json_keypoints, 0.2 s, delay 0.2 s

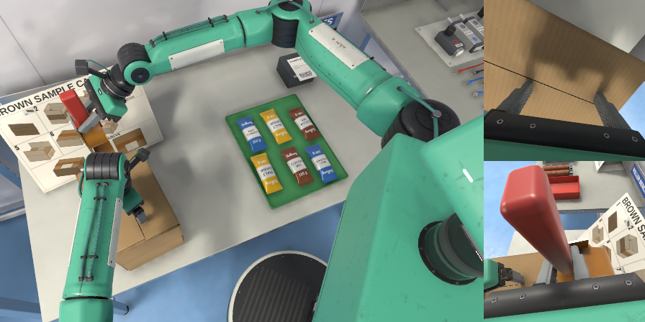R 782 -100 348, 50 61 -62, 80 -60 6, 23. L 625 4 206, 0 1 -100, -92 39 0, 100. Base. Camera 296 197 1051, 11 -45 -88, -92 -38 7
{"right": {"points": [721.6, -172.7, 422.4, 764.4, -87.2, 346.8, 798.6, -112.7, 349.4]}, "left": {"points": [625.1, 3.7, 325.8, 569.9, 27.6, 205.9, 680.5, -18.8, 205.7]}, "base": [0.0, 0.0, 0.000]}

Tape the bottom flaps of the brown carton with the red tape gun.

{"right": {"points": [732.5, -179.5, 448.7, 782.4, -99.3, 374.1, 798.5, -111.2, 374.7]}, "left": {"points": [625.6, 3.8, 323.0, 570.4, 27.7, 203.0, 680.9, -19.0, 202.9]}, "base": [0.0, 0.1, 0.000]}
